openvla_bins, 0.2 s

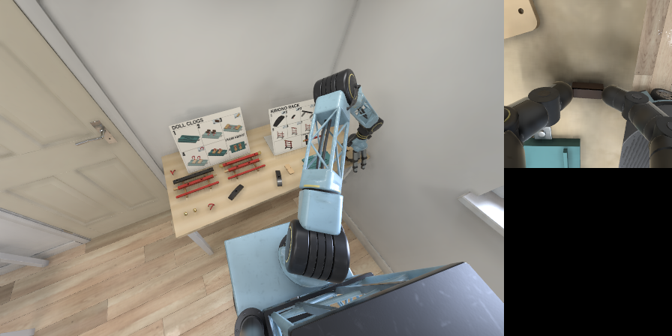R 618 -75 1136, 0 59 81, 38 75 -54, 29, tips 0 -28 176, 30 107 170, 0 24 178, -30 109 169. Base. Camera 906, 0 -59 -81

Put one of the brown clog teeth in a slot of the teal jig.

128 125 124 128 128 128 23 128 128 128 128 124 130 128 128 128 128 128 128 128 128 128
